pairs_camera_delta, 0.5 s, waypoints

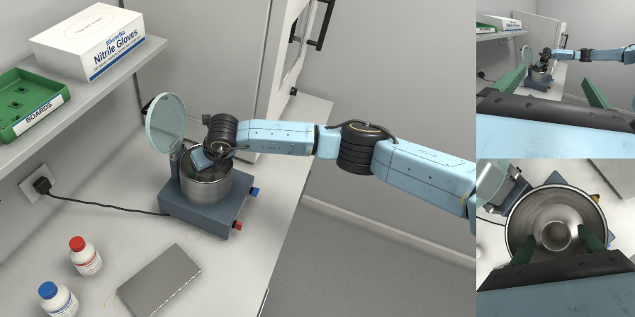R -89 30 898, -27 41 87, 82 -38 43, 82. L -79 215 294, 20 -66 72, 97 23 -6, 110. Camera 1698, 8 -68 -73

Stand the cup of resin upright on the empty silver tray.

R: position x=-2 y=+8 z=+10 rotation rx=+0.1 ry=-0.1 rz=+0.1 grip=-32 | L: position x=+0 y=+0 z=+0
